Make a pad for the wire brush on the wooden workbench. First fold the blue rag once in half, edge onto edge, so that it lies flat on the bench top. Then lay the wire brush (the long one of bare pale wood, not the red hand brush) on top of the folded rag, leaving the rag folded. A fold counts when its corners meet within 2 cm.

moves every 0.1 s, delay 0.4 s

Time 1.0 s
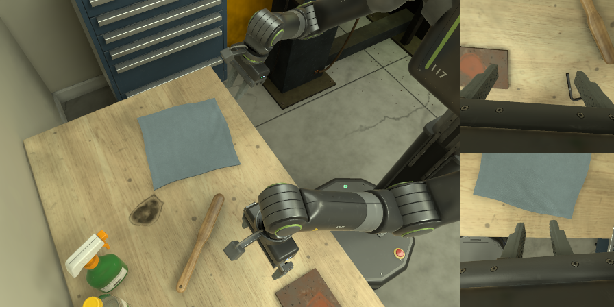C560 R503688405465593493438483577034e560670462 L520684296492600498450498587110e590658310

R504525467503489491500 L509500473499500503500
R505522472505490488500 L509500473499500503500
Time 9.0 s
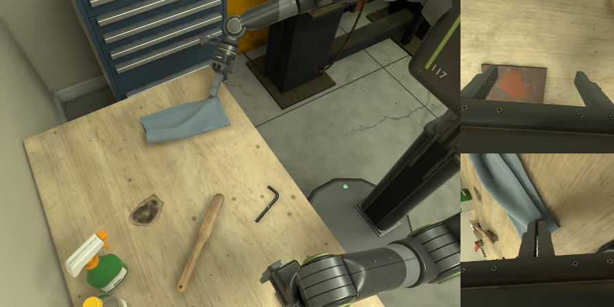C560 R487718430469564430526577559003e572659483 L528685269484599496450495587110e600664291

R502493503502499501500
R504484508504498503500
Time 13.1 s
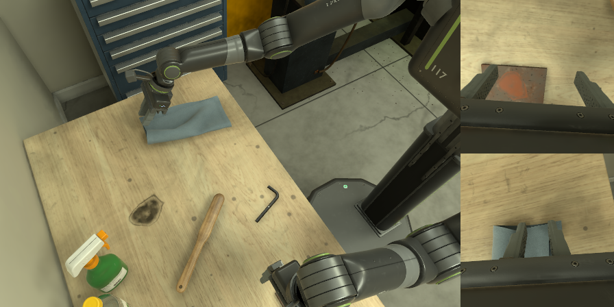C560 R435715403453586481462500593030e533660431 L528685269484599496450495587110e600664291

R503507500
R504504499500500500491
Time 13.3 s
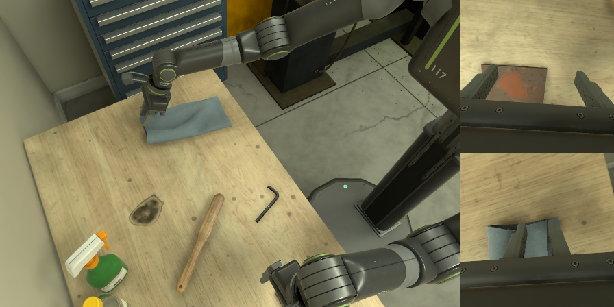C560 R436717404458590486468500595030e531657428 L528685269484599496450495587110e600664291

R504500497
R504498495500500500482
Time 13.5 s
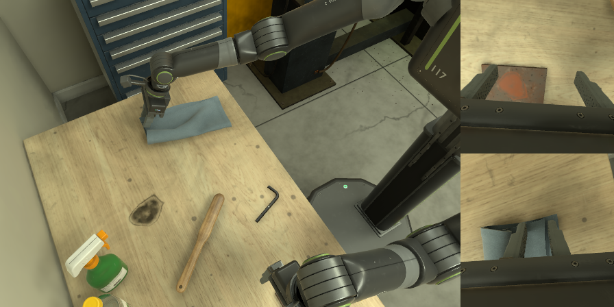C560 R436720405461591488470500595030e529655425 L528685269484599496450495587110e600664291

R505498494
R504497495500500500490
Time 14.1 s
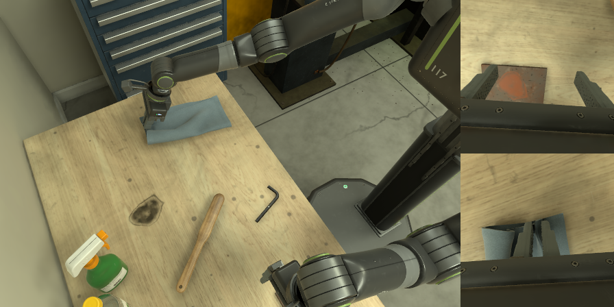C560 R436722403461591488470500596010e529655423 L528685269484599496450495587110e600664291

R505486503497500502500
R506479505494499504490
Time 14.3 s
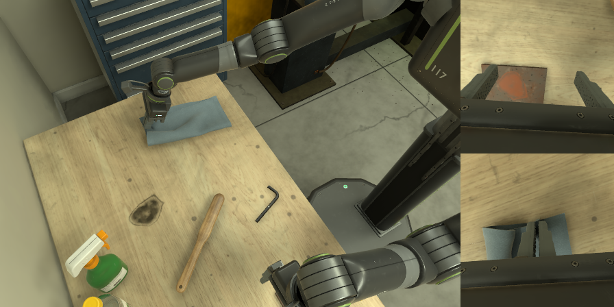C560 R436722402461591488470500596004e529655422 L528685269484599496450495587110e600664291

R506475507492499505500
R505477508491499506500
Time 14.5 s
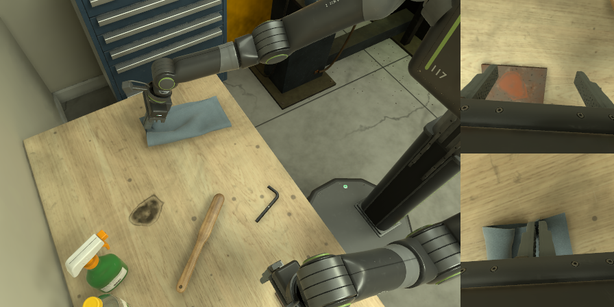C560 R437722402461591487470500596004e529656423 L528685269484599496450495587110e600664291

R503483507490498506500
R501489505491498505500
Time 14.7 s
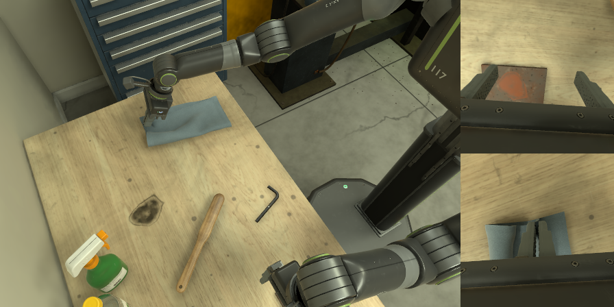C560 R437718402459590485470502595004e531658426 L528685269484599496450495587110e600664291

R500492504494499504500
R501495502496499503500
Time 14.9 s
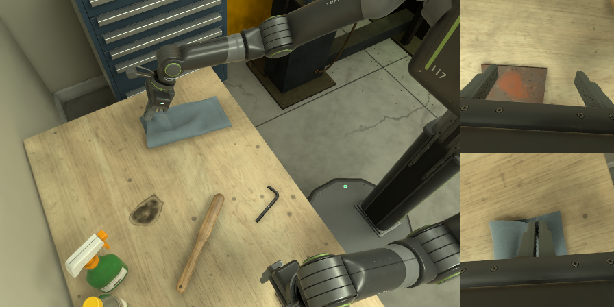C560 R438713404455587479469507595004e534660433 L528685269484599496450495587110e600664291

R502496501
R502497501498500501500
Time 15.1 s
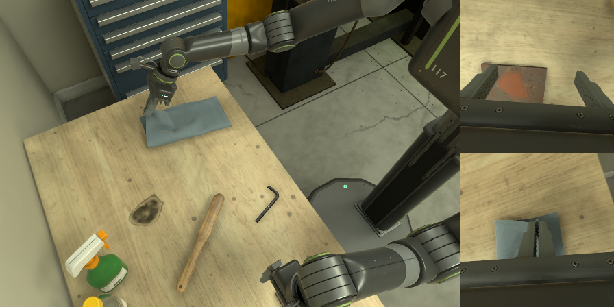C560 R438710406452583472467513594004e536661439 L528685269484599496450495587110e600664291

hold
hold
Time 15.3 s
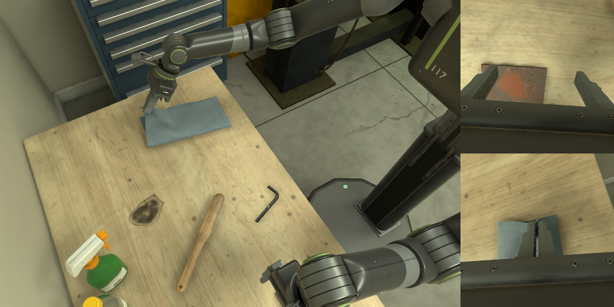C560 R438709407450581468466516593004e537661442 L528685269484599496450495587110e600664291

hold
hold
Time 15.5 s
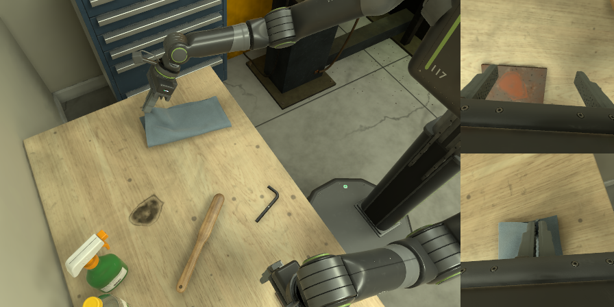C560 R438708407450580467466517592004e538661443 L528685269484599496450495587110e600664291

R499507501
R495517502
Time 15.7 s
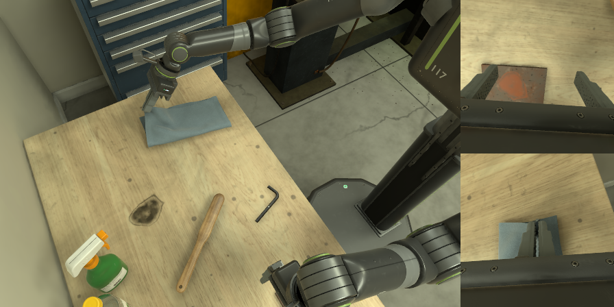C560 R438708407449579466466518592004e538661443 L528685269484599496450495587110e600664291

R493521503
R493520503
R496515502
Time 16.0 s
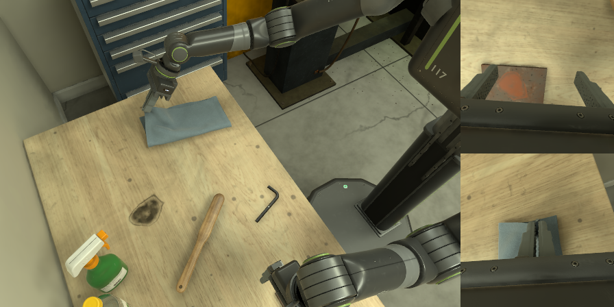C560 R438709407449579466466517592004e538661443 L528685269484599496450495587110e600664291

R499509502501500500510
R501503502
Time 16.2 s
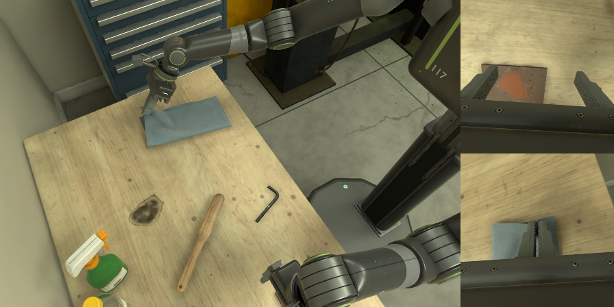C560 R436714408450579466466518592004e536660441 L528685269484599496450495587110e600664291

R502499500
hold
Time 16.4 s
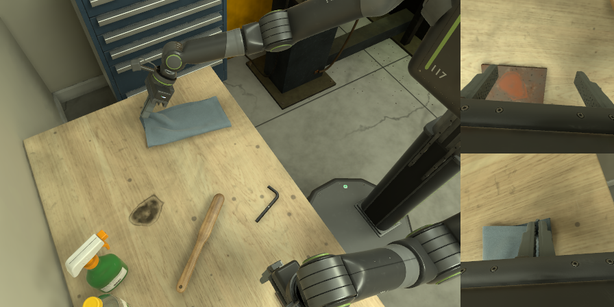C560 R434719409450580466466518592004e534659437 L528685269484599496450495587110e600664291

hold
hold
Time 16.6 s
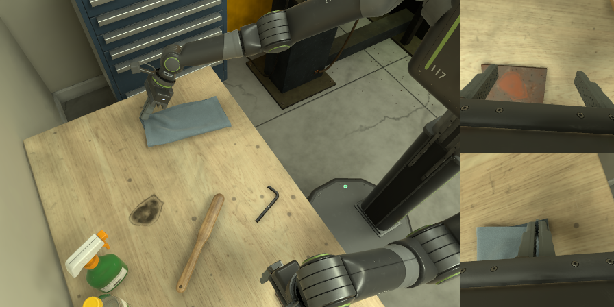C560 R433721409450580467466517592004e533658435 L528685269484599496450495587110e600664291

hold
hold
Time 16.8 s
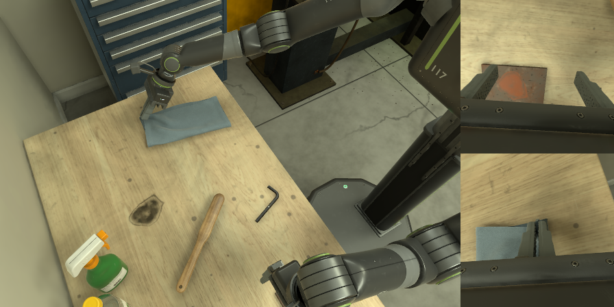C560 R433721409450580467466517592010e532658435 L528685269484599496450495587110e600664291

hold
hold
R504497500
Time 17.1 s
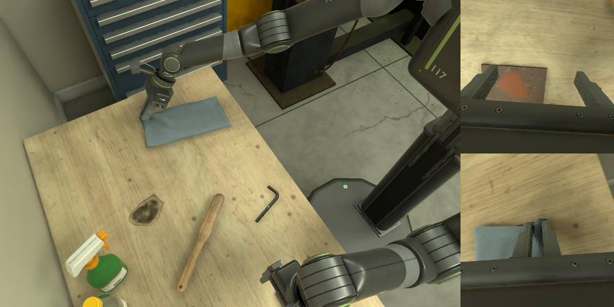C560 R433721409450580467466517592014e532657434 L528685269484599496450495587110e600664291

hold
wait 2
R506488501500499500500
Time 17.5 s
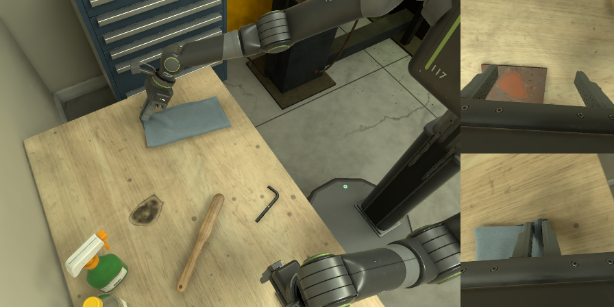C560 R433721409450580467466517592014e532657434 L528685269484599496450495587110e600664291

R510479501501497500540
R517477490504494499540
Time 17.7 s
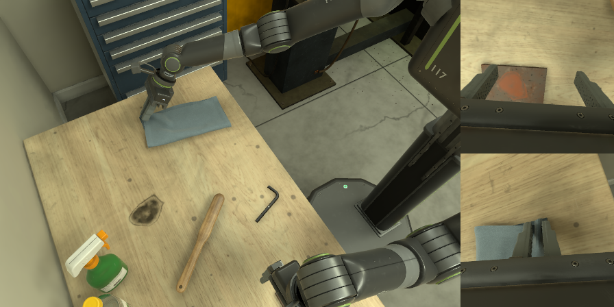C560 R434721409450580467466517592014e533658435 L528685269484599496450495587110e600664291

R522480475505491497540
R524484463505489497540
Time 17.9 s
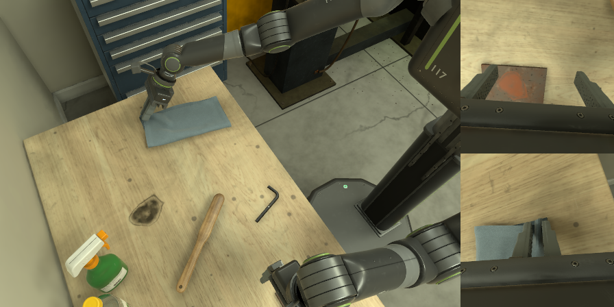C560 R434721409450580467466517592014e533658435 L528685269484599496450495587110e600664291

R524488457506487497540
R524489456506487497540
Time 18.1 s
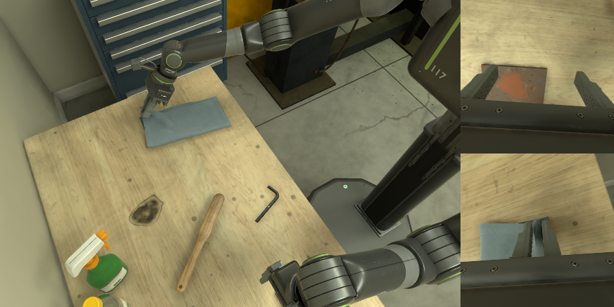C560 R435716410451580466464516592014e535659439 L528685269484599496450495587110e600664291

R524490456506488497537
R525492456506488497500
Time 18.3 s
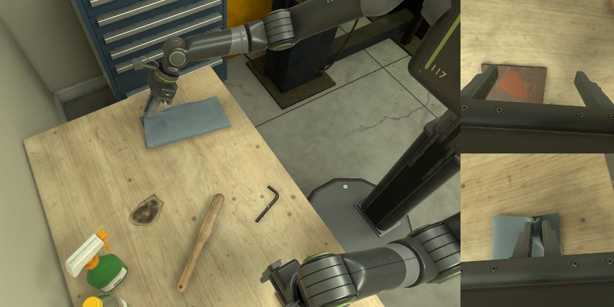C560 R440712405454582466458513590014e537661440 L528685269484599496450495587110e600664291

R525494456506488497500
R525495456506488497500
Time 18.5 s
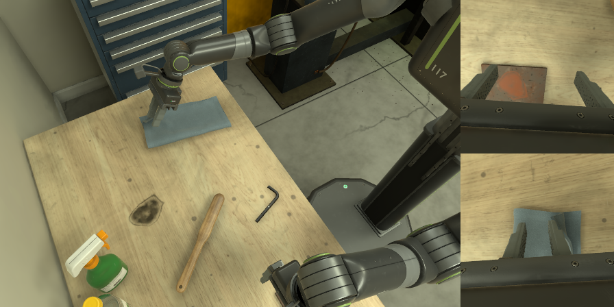C560 R445710396459585466450510586038e538663437 L528685269484599496450495587110e600664291

R525497455506488497500
R525499455505489497500
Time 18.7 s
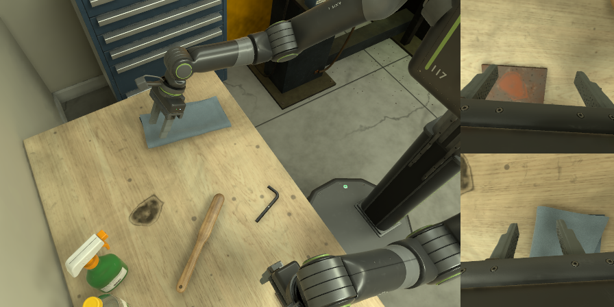C560 R450708386464587467442507581054e538665432 L528685269484599496450495587110e600664291

R525501456505489497500
R525500457506489498500
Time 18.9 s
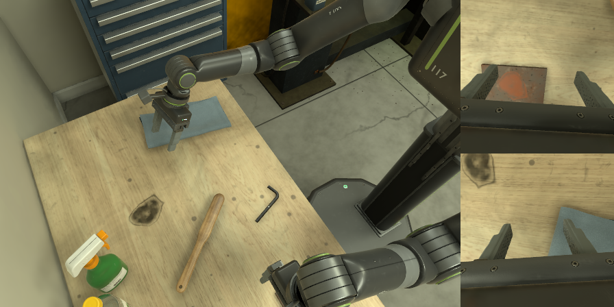C560 R456706376469590468435505576075e539667426 L528685269484599496450495587110e600664291

R525501457506489498500
R525501456506489497500
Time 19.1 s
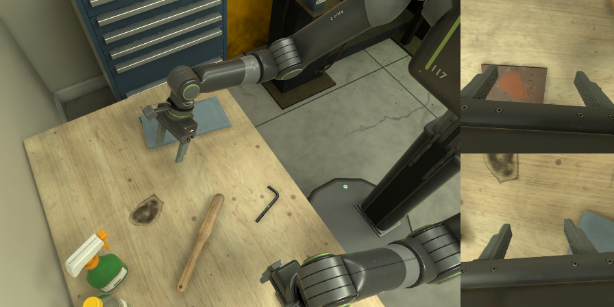C560 R461706367474592469429503570075e539668418 L528685269484599496450495587110e600664291

R524501457506489497500
R524501457505489497500
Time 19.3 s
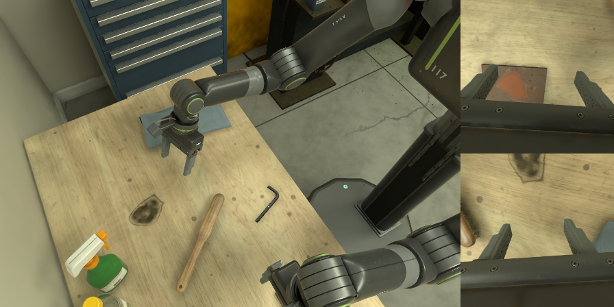C560 R467706357479593471423502564075e541668410 L528685269484599496450495587110e600664291

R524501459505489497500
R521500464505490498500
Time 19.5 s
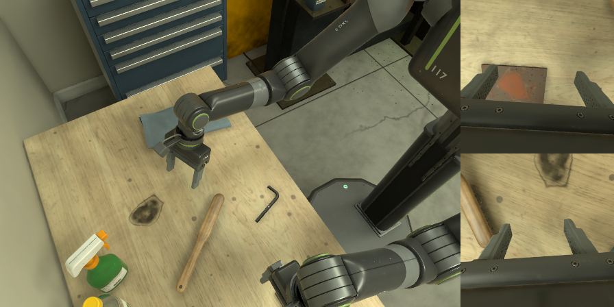C560 R472707347482595474418500557075e542668402 L528685269484599496450495587110e600664291

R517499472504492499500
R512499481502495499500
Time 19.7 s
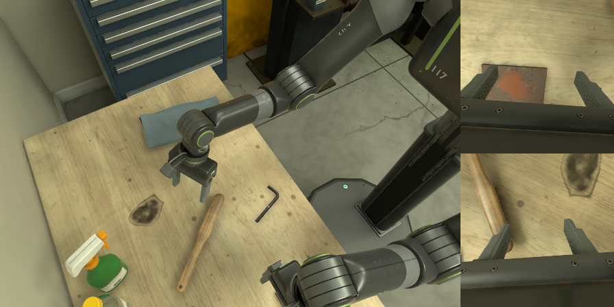C560 R477707338487596477413500550075e544666393 L528685269484599496450495587110e600664291

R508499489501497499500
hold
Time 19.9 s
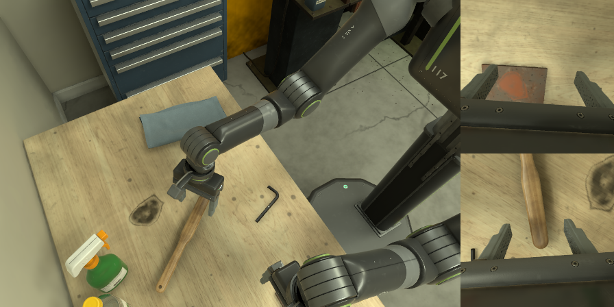C560 R482708328491598480409500542075e545664385 L528685269484599496450495587110e600664291

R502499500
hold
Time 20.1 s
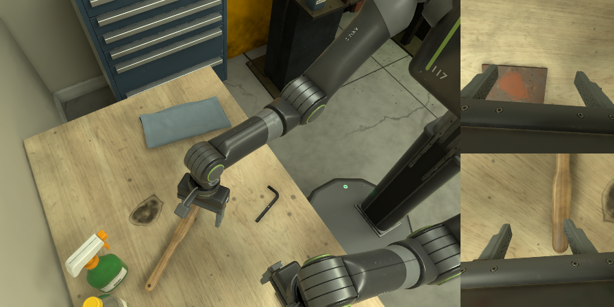C560 R486708321493598483407500536075e546661379 L528685268484599496450495587110e600664291

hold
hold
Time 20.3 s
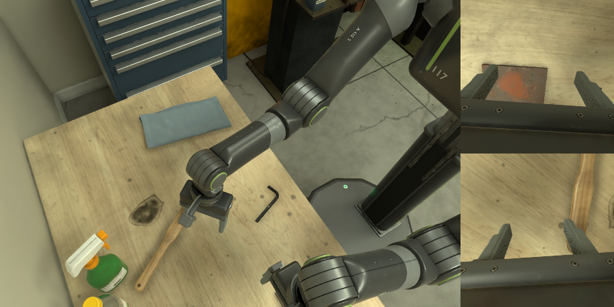C560 R488708319494599484406500534075e546659377 L528685268484599496450495587110e600664291

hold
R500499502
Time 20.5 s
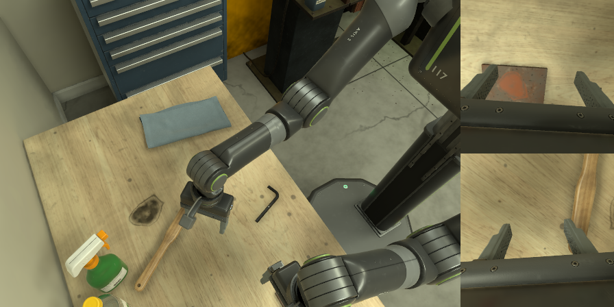C560 R488708318494599484406500533075e546659376 L528685269484599496450495587110e600664291

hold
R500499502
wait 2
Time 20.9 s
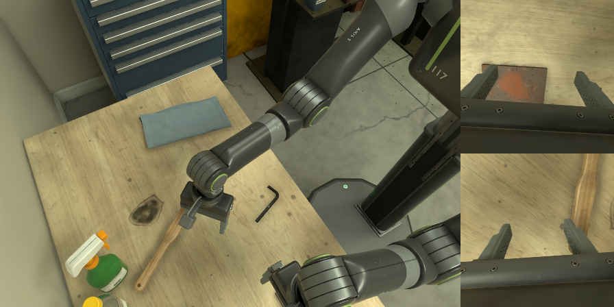C560 R488708318494598484406500533075e546659376 L528685269484599496450495587110e600664291

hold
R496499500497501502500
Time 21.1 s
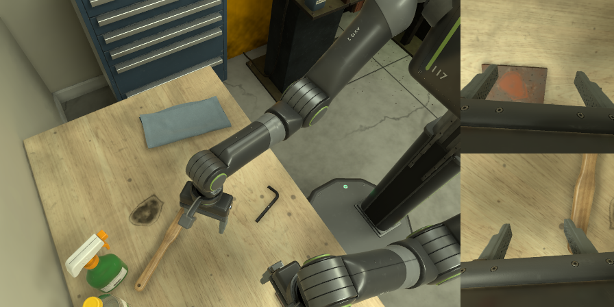C560 R488708319494598484406500534075e546659377 L528685269484599496450495587110e600664291

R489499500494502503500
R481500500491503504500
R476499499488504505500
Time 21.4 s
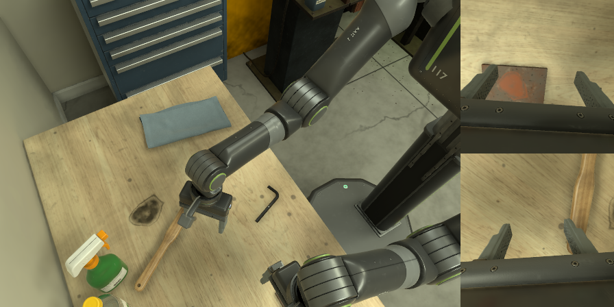C560 R487708319494598484406500534075e546659377 L528685269484599496450495587110e600664291

R473499499487504506500
R472500498487504506500
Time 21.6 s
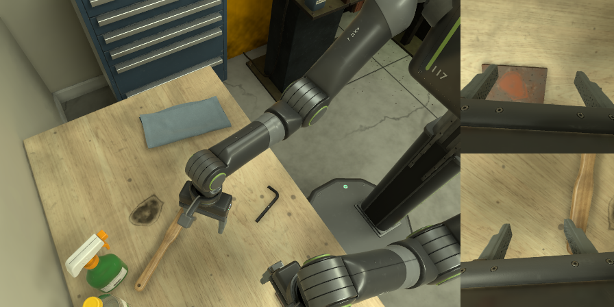C560 R486708318493598482406500534075e546659377 L528685268484599496450495587110e600664291

R476507498488504505500
R482515500491503504500
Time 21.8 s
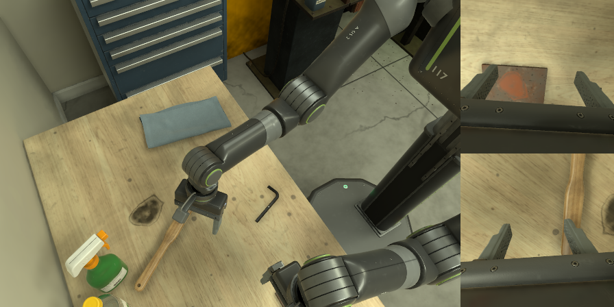C560 R482708318490597476407499536075e544659379 L528685269484599496450495587110e600664291

R492521501495502503500
R499523501
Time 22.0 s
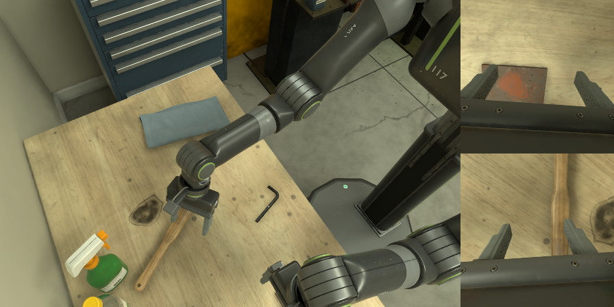C560 R476709317485593467408500539075e542659382 L528685269484599496450495587110e600664291

R503518501
R503509501
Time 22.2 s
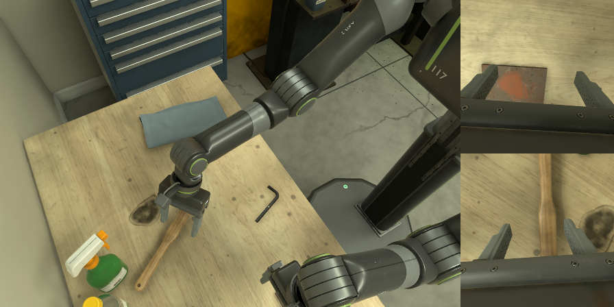C560 R470710317481589459409500542075e540657383 L528685269484599496450495587110e600664291

R504504501
hold
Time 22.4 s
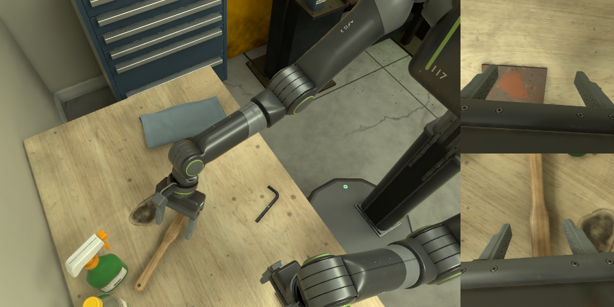C560 R467715317479587456410500543075e539656383 L528685269484599496450495587110e600664291

hold
R503497502
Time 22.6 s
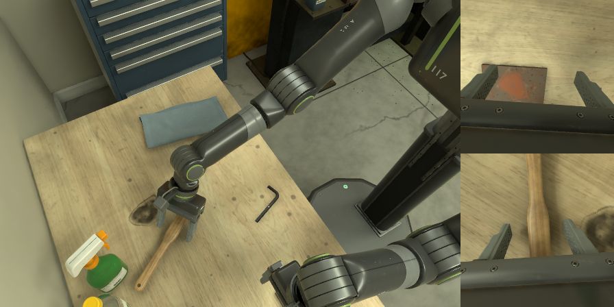C560 R467720316478587455410500544075e538655382 L528685269484599496450495587110e600664291

hold
hold
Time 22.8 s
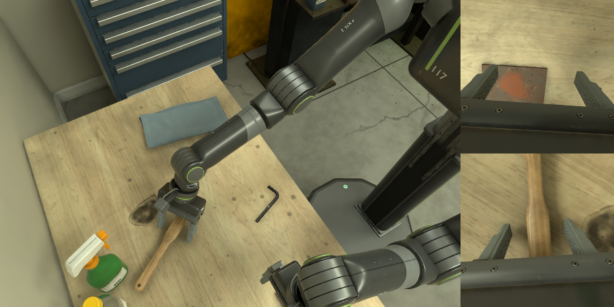C560 R467721316478587455410500544075e538654382 L528685269484599496450495587110e600664291

R504497502
R505497502
hold
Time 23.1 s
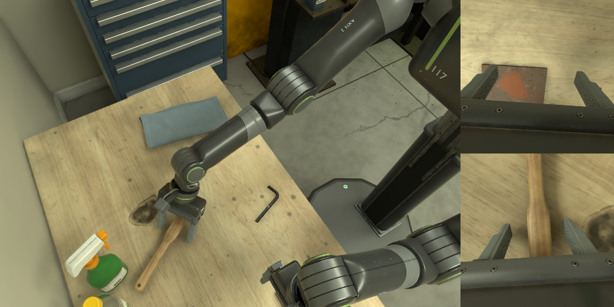C560 R467721316478587455410500544075e538654382 L528685269484599496450495587110e600664291

hold
hold
R503498501500500500460
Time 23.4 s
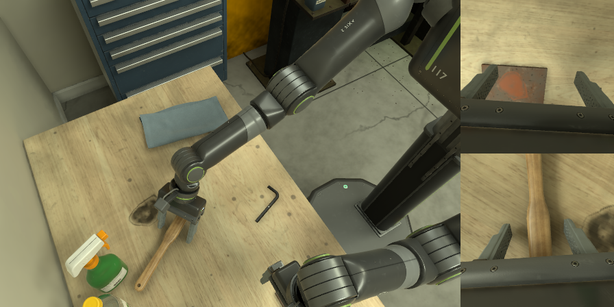C560 R467721316478587455410500544075e538654382 L528685269484599496450495587110e600664291

R503498501500500500460
R503498501499500500460
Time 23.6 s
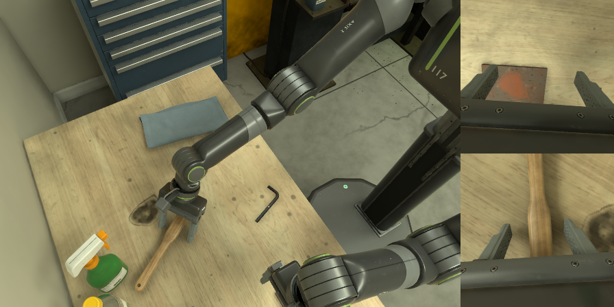C560 R467721317478587455410500544075e539655382 L528685269484599496450495587110e600664291

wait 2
R503497502500500500460
R503497502500500500460
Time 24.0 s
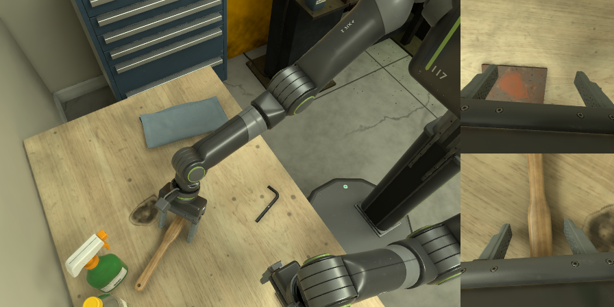C560 R467721317478587456410500544075e539655382 L528685269484599496450495587110e600664291

R503498502500500500465
hold
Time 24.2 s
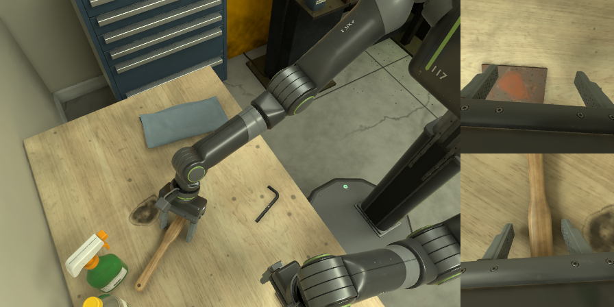C560 R467721316478587455410500544061e539655382 L528685269484599496450495587110e600664291

hold
hold
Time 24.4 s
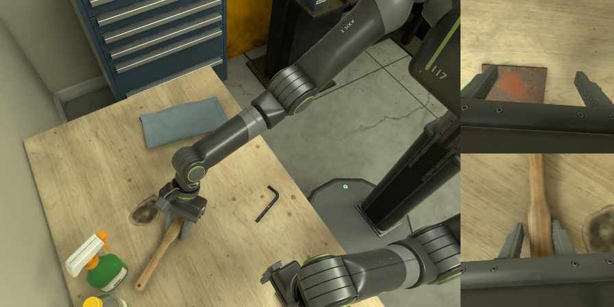C560 R467721317478587455410500544035e539655382 L528685269484599496450495587110e600664291

hold
R503492502
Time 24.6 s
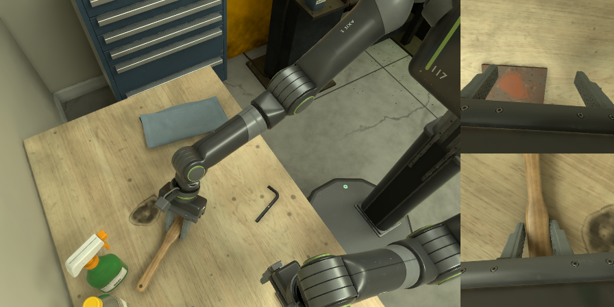C560 R467721317479587455410500544035e539655382 L528685269484599496450495587110e600664291

R505480504
R510474512
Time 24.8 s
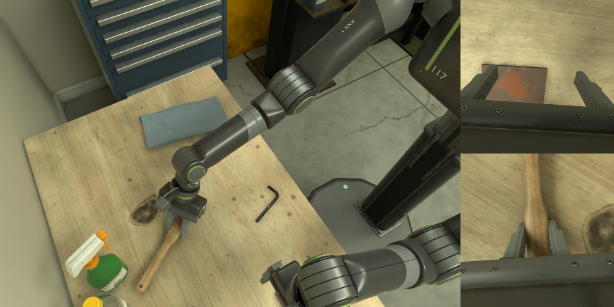C560 R467721317479587455410500544029e539655382 L528685269484599496450495587110e600664291

R518476524
R523480534
